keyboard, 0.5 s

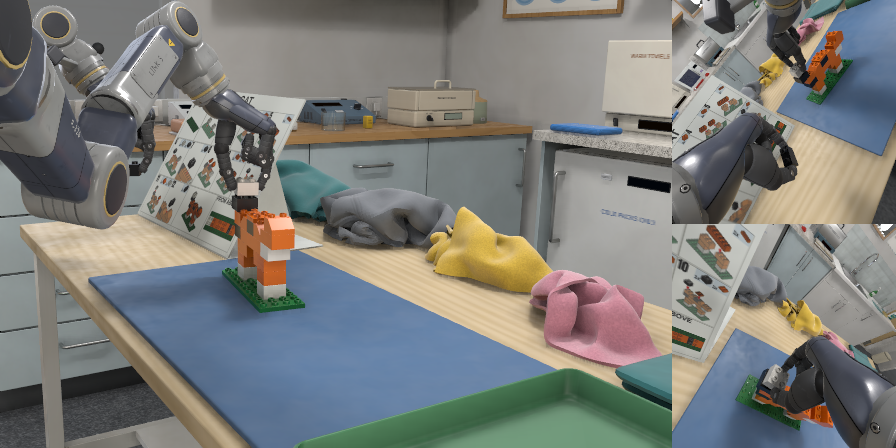R -129 183 1111, -2 100 -1, 93 2 37, 15, tips 16 27 125, 14 68 126, 6 45 63, -10 43 56, -22 42 51. L -329 177 1220, 1 100 0, -100 1 -1, 16, tips 15 -25 125, 15 -67 125, 7 -45 62, -10 -43 56, -22 -42 51. Base. Camera 338, 0 22 98, 100 -2 0

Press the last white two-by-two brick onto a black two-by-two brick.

R> a1 r1 w2 q1 x15 L> x15
